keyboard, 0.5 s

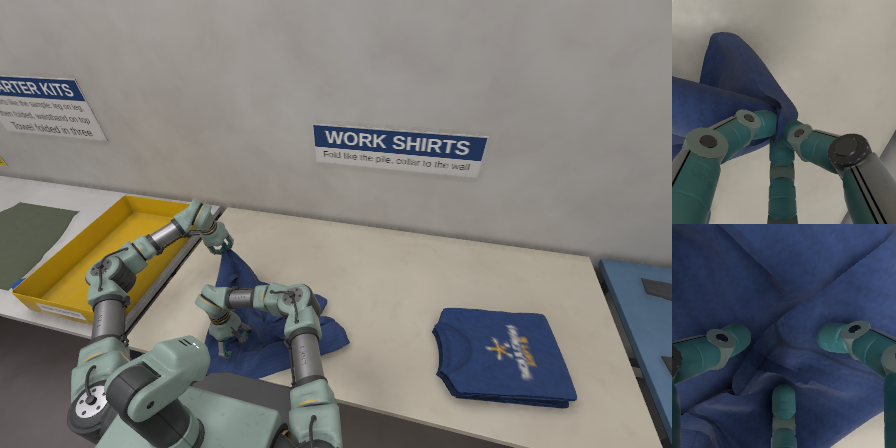R -385 1026 588, 0 100 0, -93 0 -36, 52, tips 0 -34 146, 29 17 146, -30 17 147. L -446 875 888, 3 94 34, -51 -28 81, 0, tips 0 4 147, 12 -6 149, -6 -5 148. Base. Camera 1045, -3 66 75, 100 4 0

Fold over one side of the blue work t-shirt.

R> f2 q1 x8 thumb 0 4 0 index -4 -2 0 middle 4 -2 0 L> z10
